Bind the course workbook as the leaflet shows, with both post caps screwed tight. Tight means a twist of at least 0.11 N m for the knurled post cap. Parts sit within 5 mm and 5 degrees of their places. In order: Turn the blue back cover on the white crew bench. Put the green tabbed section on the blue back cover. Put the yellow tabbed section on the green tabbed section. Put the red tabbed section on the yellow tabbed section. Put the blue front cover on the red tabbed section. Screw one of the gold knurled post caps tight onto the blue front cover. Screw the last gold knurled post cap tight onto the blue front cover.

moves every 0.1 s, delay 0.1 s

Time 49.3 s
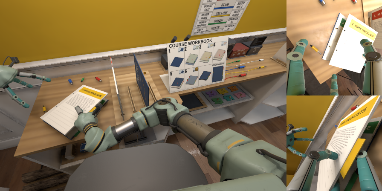C549 R424624336438523575520597486019t500502631i517518647m482518647e525599316 L371605352539591517581458541142t500582647i571459647m429459647e368554274 E491549

R492500507501499500500
R483503514
R480506515502499499500
R485507511
R492505506
R498502502
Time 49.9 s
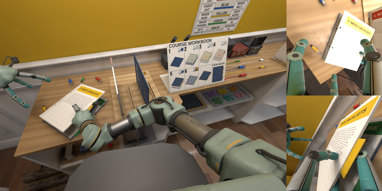C549 R418626340437523574521597488020t500503631i517519647m482518647e521596315 L371605352539591517581458541142t500582647i571459647m429459647e368554274 E491549

hold
hold
hold
hold
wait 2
R501498498
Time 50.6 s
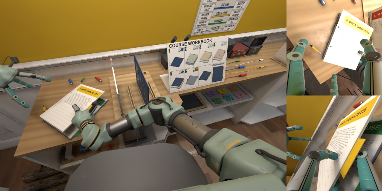C549 R418627341437523574522597488020t500503631i517519647m482518647e520596315 L371605352539591517581458541142t500582647i571459647m429459647e368554274 E491549

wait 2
R501499498
R502501497
R502503497
R502503498
R501503498
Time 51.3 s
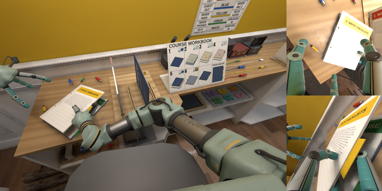C549 R418628340437523574522597488019t500502631i517519647m482518647e520597315 L371605352539591517581458541142t500582647i571459647m429459647e368554274 E491549

R500502497
R500502497
R500503498
R501508499501499502500
R502513500
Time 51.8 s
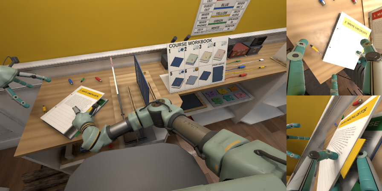C549 R417630340437523574522597488019t500503631i517519647m482518647e520598314 L371605352539591517581458541142t500582647i571459647m429459647e368554274 E491549

R503512499501499502500
hold
R501501499
hold
hold
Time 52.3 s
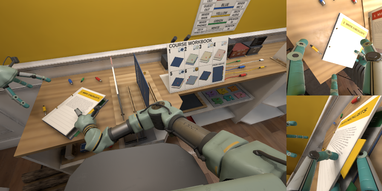C549 R418634340436522574520597489020t500503631i517519647m482518647e520600313 L371605352539591517581458541142t500582647i571459647m429459647e368554274 E491549

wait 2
Rt500512487i500496500m500496500
Rt500501500i500500501m501500500
Rt500499500i501500500m499500500
R503499499499501500500t500496501i502500500m497500500
R509502495494501498500t500496500i504500499m496500500
R517505491489502496500t500486505i509501499m492501499e510498506
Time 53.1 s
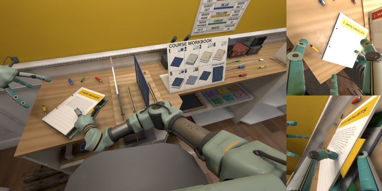C549 R418634340436522574520597489021t500501632i518521647m481520648e520600313 L371605352539591517581458541142t500582647i571459647m429459647e368554274 E491549

R524505486487501495500t500479511i512502500m490501499
R528503485488501495500t500479512i510498500m490500499
R528501483490501496500t500485508i505497500m492498499
R527501483493501497500t500492504i500496500m494496499
R527500483495501498500t500496502i499496500m496495499
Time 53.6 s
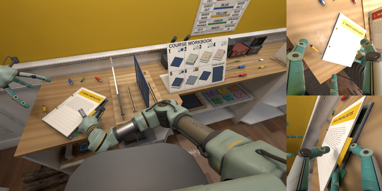C549 R427636334439537571525593473050t500476645i530519647m468521646e528601316 L371605352539591517581458541142t500582647i571459647m429459647e368554274 E491549

R527496484496501499500i498497500m499494499
R523478485498500497500t500498501i497497500
R517457487499499495500i496497500m504497500
R512440490500498492500i496498500m507499501e497478514
R510433493501497489500m508499501e491469517
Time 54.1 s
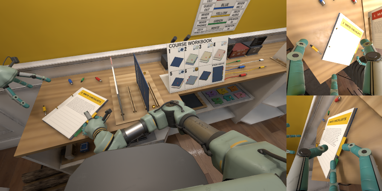C549 R435632329441542569528591469048t500472647i527515646m467515645e534602317 L370605352539591517581458541142t500582647i571459647m429459647e368554274 E491549

R511431500502495483500m507499501
R515430506502493477500
R520432513502490471500
R525435517501487467500
R529439522500484464500
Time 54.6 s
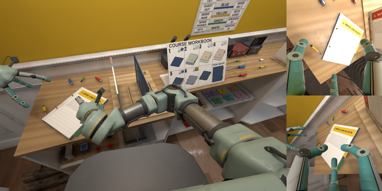C549 R440605330448554566551582474041t500472647i524514646m475514647e531585325 L371605352539591517581458541142t500582647i571459647m429459647e368554274 E491549

R533441525499482463500
R536445527497479463500e521424514
R539450529496478463500e522436507
R541457531494476465500e523452504
R543464533493475466500e522462502
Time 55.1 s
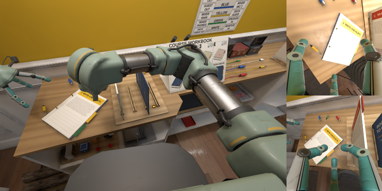C549 R453583340466577554589545492040t500472647i524514646m476514647e537552333 L370605352539591517581458541142t500582647i571459647m429459647e368554274 E491549

R544475535492476470500e519476501
R542488534492478474500
R531505525492482480500
R518516514494486485500
R507518504496491491500
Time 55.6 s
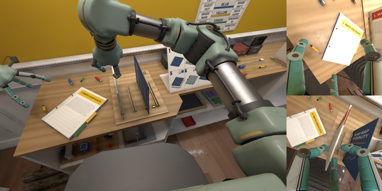C549 R470575353486592538598507519040t500472647i524514646m476514647e545542333 L370604352539591517581458541142t500582647i571459647m429459647e368554274 E491549

R502513500498495495500
hold
hold
hold
hold
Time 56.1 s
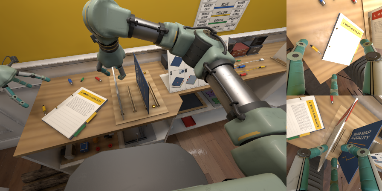C549 R471580354491594533596500527040t500472647i524514646m476514647e545545334 L370604352539591517581458541142t500582647i571459647m429459647e368554273 E491549

hold
R499511503
R497525508
R495543515
R493551518501500499500
R490546515501501497500
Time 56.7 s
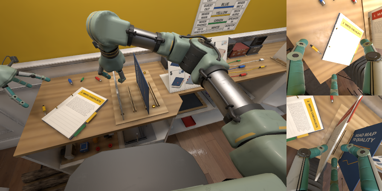C549 R470589358491594533596500527040t500472647i524514646m476514647e543551334 L370604352539591517581458541142t500582647i571459647m429459647e368554274 E491549

R488534508502502496500
R490518502
R495508499
R499502499501500499500
hold
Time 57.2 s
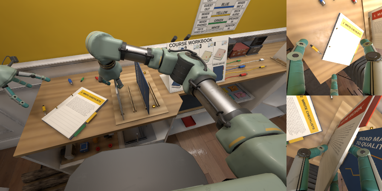C549 R466601361495594535597495525040t500472647i524514646m476514647e538561332 L370604352539591517581458541142t500582647i571459647m429459647e368554273 E491549

hold
hold
Rt500513501i494496500m506496500
Rt500523493
Rt500530484
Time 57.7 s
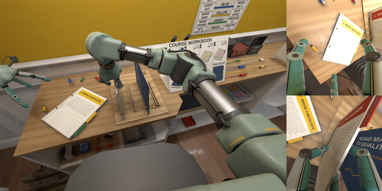C549 R466601361496594535597495525033t500478647i522513647m478513647e537561332 L370604352539591517581458541142t500582647i571459647m429459647e368554273 E491549

Rt500530479
Rt500526475i498499500m502499499
Rt500524473i498494499m503495498
Rt500522473i497487498m504488497
Rt500521472i496480496m505481495
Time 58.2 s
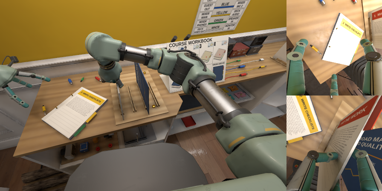C549 R466601361496594535597495526021t500503633i519518648m481518647e537561332 L370604352539591517581458541142t500582647i571459647m429459647e368554273 E491549

Rt500520472i493478495m508478494
Ri491478494
Ri490477492m508478493
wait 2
R501490498
R502481498
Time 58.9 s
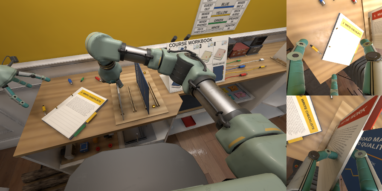C549 R466601361496594535597495525018t500501633i518517648m481517647e537561332 L370604352539591517581458541142t500582647i571459647m429459647e368554273 E491549

R502467498e496481500
R502457497 Le503502506
R502447496501501501500
R500447493502503503500
R494460488505507509500
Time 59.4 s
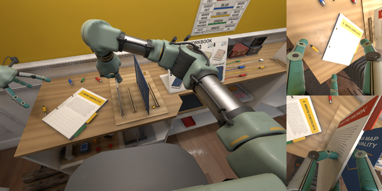C549 R466590361496594535597495525019t500502633i518518648m481517647e537554333 L370605352539591517581458541142t500582647i571459647m429459647e368554273 E491549

R487480481508512516500
R482498476510515522500
R480506475511516525500
R479508475510516526500
R479508475509516527500
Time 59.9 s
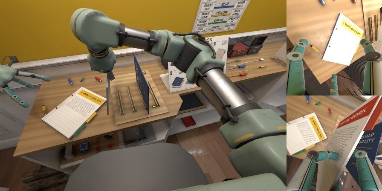C549 R461581355483587546599513511019t500502632i518518648m481517647e538549333 L370604352539591517581458541142t500582647i571459647m429459647e368554273 E491549

R478509474508515528500
R477510473507514528500
R475512473507513529500e486541493
R473515473506512530500e482548489
R471518472505511531500
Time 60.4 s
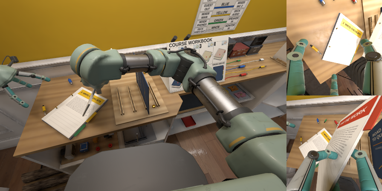C549 R451586346464571561587548494018t500501632i518517648m481516647e536560332 L370604352539591517581458541142t500582647i571459647m429459647e368554274 E491549

R469521472504510531500
R469524471503509531500
R469527472503508532500
R471534473503507532500
R473540477502506532500
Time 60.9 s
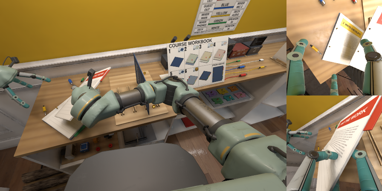C549 R438595336449549570558580487019t500502632i518518648m481517647e528583325 L371605352539591517581458541142t500582647i571459647m429459647e368554274 E491549

R477548488502504528500
R480552500502502523500
R483549509502500516500
R486542513501500511500
R490531512
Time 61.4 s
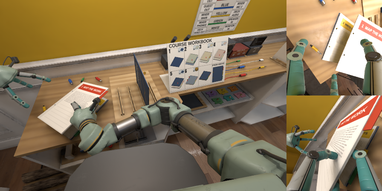C549 R427614332439528575526596485018t500502632i517518647m481517647e527599316 L371605352539591517581458541142t500582647i571459647m429459647e368554274 E491549

R494521510501500504500
R498511506
R500504503
hold
hold
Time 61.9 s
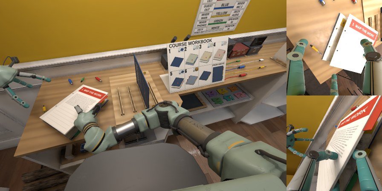C549 R424623336438524575520597486019t500502632i517518648m481517647e526602315 L371605352539591517581458541142t500582647i571459647m429459647e368554274 E491549

hold
hold
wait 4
R491502506502500500500
R481506511
R479509512
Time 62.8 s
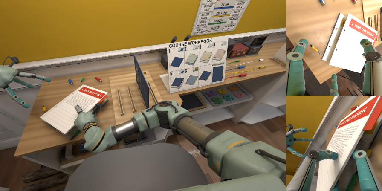C549 R423624337438523575520597487019t500502632i517518647m481517647e526601315 L371605352539591517581458541142t500582647i571459647m429459647e368554274 E491549

R484509508501499500500
R492506503
R498502500501500500500
hold
hold
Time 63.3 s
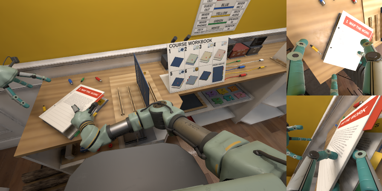C549 R417627340438523575521597488019t500502632i517518647m481517647e521600313 L371605352539591517581458541142t500582647i571459647m429459647e368554274 E491549

R501498499
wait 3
R501499499
R501501500
R501503500
R500503499
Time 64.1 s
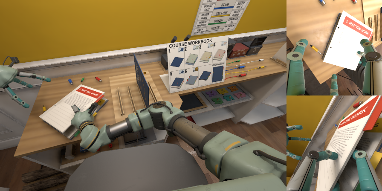C549 R417628340438523575521597488020t500503632i517518647m481517647e520600313 L371605352539591517581458541142t500582647i571459647m429459647e368554274 E491549

R500502498
R499501497
R500501497
R500502498
R501505499501499502500
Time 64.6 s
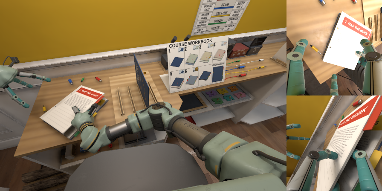C549 R417630340438523575521597488019t500502632i517518647m481517647e520601312 L371605352539591517581458541142t500582647i571459647m429459647e368554274 E491549

R501508500
R501507500
R501504500501500501500
hold
hold
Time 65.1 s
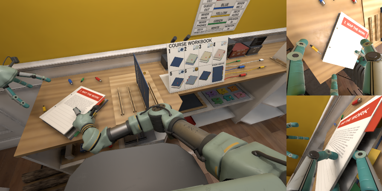C549 R417632340437521575519597489019t500502632i517519647m481517647e520603311 L370605352539591517581458541142t500582647i571459647m429459647e368554274 E491549

hold
Rt500517482i501493500m501495500
Rt500506494i500498500m500498500
Rt500499500i501500500m499500500
R502500499498500499500t500497500i502499500m498499500e498495503
R509502495493500498500t500496500i503500499m497500499
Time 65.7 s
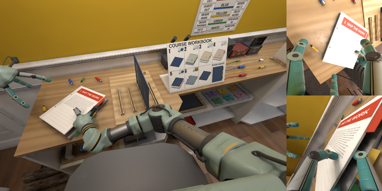C549 R417632340437520575519598490021t500502632i517521648m480519648e520603311 L370605352539591517581458541142t500582647i571459647m429459647e368554274 E491549

R517503491488501496500t500496500i504501500m496501500
R524504486486501495500t500456517i496488495m506490495
R528502484488501495500t500443519i480479487m522481487
R529501482490501496500t500464513i468474475m533476475
R528500482493501497500t500499500i473481478m528481478
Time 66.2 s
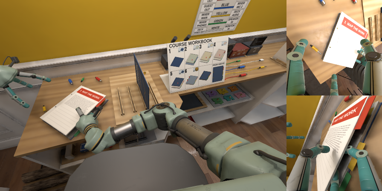C549 R423634336439533572524594477032t500465648i514511643m484511644e525603313 L371605352539591517581458541142t500582647i571459647m429459647e368554274 E491549

R528500482495501498500t500516496i480488485m520488485
R527497483496500498500t500514495i486497492m515496491
R524479487498500497500t500477498i520519512m481519512
R518458489499499495500t500482500e506488510
R512440491501498492500t500494500e496479514
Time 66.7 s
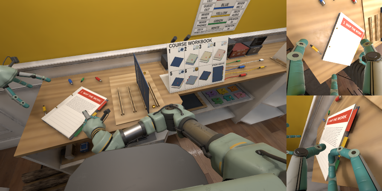C549 R433634330441541569527591469018t500463647i506497637m493498638e534606314 L370605352539591517581458541142t500582647i571459647m429459647e368554274 E491549

R511433493501497488500t500501500e489472515
R517433498502495481500t500499499
R526437505502492473500t500500499
R536445514502488467500t500508500
R543454521501486464500t500512500
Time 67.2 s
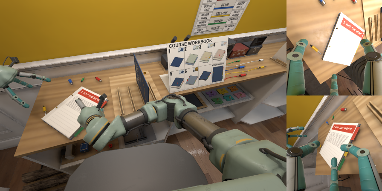C549 R440610328446551567545585472054t500450646i524514646m476514647e532595320 L370605352539591517581458541142t500582647i571459647m429459647e368554274 E491549

R549461526500484464500t500512501
R552465529499483464500t500512500
R554466530498482466500t500508500i497499500m503498499e538437521
R555466530497482468500t500514495i482490492m519489491e541446515
R555467530496483472500t500503500i500501500m499500500e540456509
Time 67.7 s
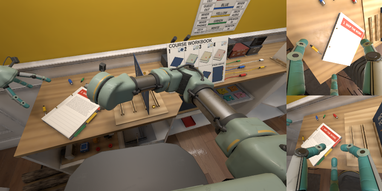C549 R458595338464573558584552487042t500468647i524514646m476514647e542569332 L370605352539591517581458541142t500582647i571459647m429459647e368554274 E491549

R554467530495485475500t500507498i495497498m505497498e538463505
R554469531495487480500t500498502i510505504m490506504e540471502 Le503504504
R555470531496489484500e540477500
R556473530496490487500
R556475529496490488500i503502501
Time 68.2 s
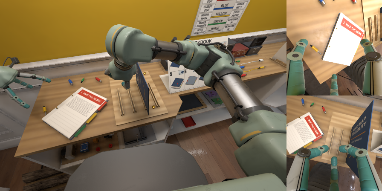C549 R480584351479586547598521504035t500473646i522512646m479512646e558554334 L370606352539591517581458541142t500582647i571459647m429459647e368555274 E491549

R554477528495489486500
R548482525494487484500
R534495517495487484500
R519510509495488487500
R507515503497492491500
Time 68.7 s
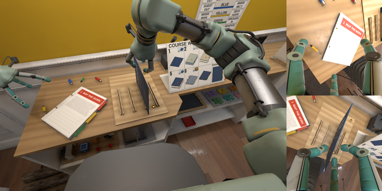C549 R500576361490592538598503520039t500473646i524514647m476514647e571547333 L370605352539591517581458541142t500582647i571459647m429459647e368555274 E491549

R503512501498496495500
hold
R501502499
hold
hold
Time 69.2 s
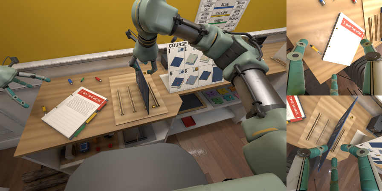C549 R502580362495594535596495527039t500473646i524514647m476514647e571549333 L370605352539591517581458541142t500582647i571459647m429459647e368555274 E491549

R501499499
hold
hold
hold
R502499498
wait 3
R499511504
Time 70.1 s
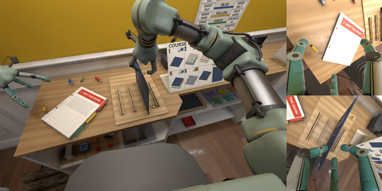C549 R502580362495594535596495526039t500473646i524514647m476514647e571549333 L370605352539591517581458541142t500582647i571459647m429459647e368555274 E491549

R497524511
R496542517e488549500
R495551520e486556498
R493547516501501498500e483550497
R490534510502501496500
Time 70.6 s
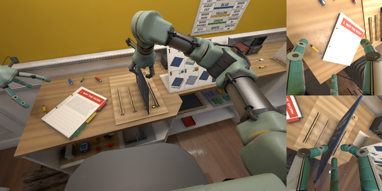C549 R501591367495594534596495526039t500473646i524514647m476514647e569560333 L370605352539591517581458541142t500582647i571459647m429459647e368555274 E491549

R492518504502501496500
hold
hold
hold
R501499499
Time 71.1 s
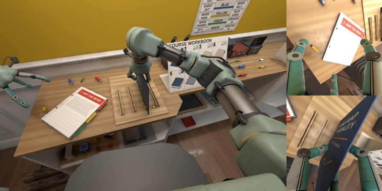C549 R498600370499593536596491525039t500473646i524514647m476514647e564568333 L370605352539591517581458541142t500582647i571459647m429459647e368555274 E492549

hold
Rt500512502i494497500m506496500
Rt500522494
Rt500529484m505497500
Rt500530479m503498500
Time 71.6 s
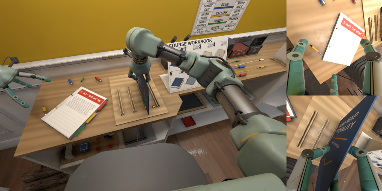C549 R498600370499593536596491525027t500483647i521512647m480512647e563568332 L370605352539591517581458541142t500582647i571459647m429459647e368555274 E491549

Rt500525478i498498499m503498499
Rt500522476i497495499m504495499
Rt500521472i496488497m504489497
Rt500520472i496482496m505483496
Rt500519471i493479494m506479493
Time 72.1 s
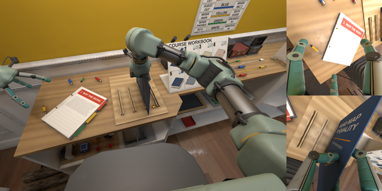C549 R498601370499593536596491525022t500506632i519518648m481517648e563568332 L370605352539591517581458541142t500582647i571459647m429459647e368555273 E491549

Rt500519474i491477493m509478492
hold
hold
R501491498
R501481498
R501467497
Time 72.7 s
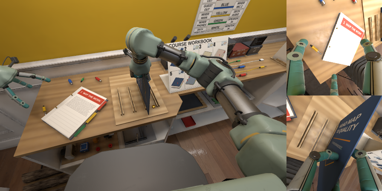C549 R498600370499593536596491525020t500504632i518517648m482516647e563567332 L370605352539591517581458541142t500582647i571459647m429459647e368555273 E491549

R499458497501501501500
R486459493503504506500
R469467488506509512500
R452479481509513518500
R442488476511515522500e465512500
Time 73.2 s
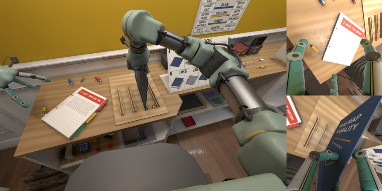C549 R494587368496592538598495522020t500504632i518517648m482516647e562556334 L370605352539591517581458541142t500582647i571459647m429459647e368555273 E491549

R437493473512516525500e463519499
R435496472511516528500e460524497
R436498472510516529500e459527495
R439499471509515530500e458531492
R442500469508514531500e459535489
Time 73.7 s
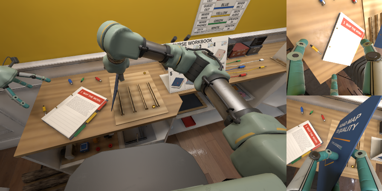C549 R469584360477581555596526501018t500503632i518516648m482516647e548561334 L370605352539591517581458541142t500582647i571459647m429459647e368555274 E491549

R446502466507513531500e461539486
R449508463506511532500
R452514460505510532500
R454524459504509533500
R456531459503508533500
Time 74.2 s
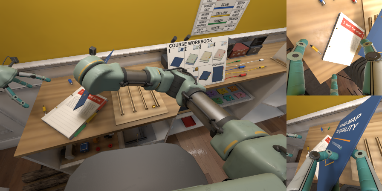C549 R446586347458561567576564490019t500504632i518517648m482516647e532577328 L370605352539591517581458541142t500582647i571459647m429459647e368555274 E491549

R459541462502507534500
R463549466502506533500
R471558476502504531500
R479562487502502527500
R486558498501500520500
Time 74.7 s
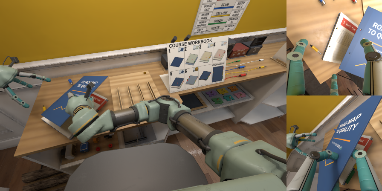C549 R429603334444537574539591485019t500503631i518517648m482516647e525599316 L371605352539591517581458541142t500582647i571459647m429459647e368555274 E491549

R491550506501500513500
R495536508501500508500
R497525508501500505500
R499513505
hold
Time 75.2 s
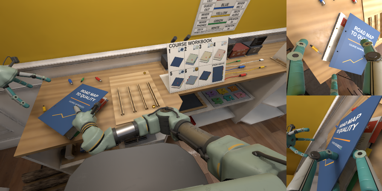C549 R424622335438524575521597486019t500503631i518517648m482516647e527607311 L371605352539591517581458541142t500582647i571459647m429459647e368555274 E491549

hold
hold
hold
hold
hold
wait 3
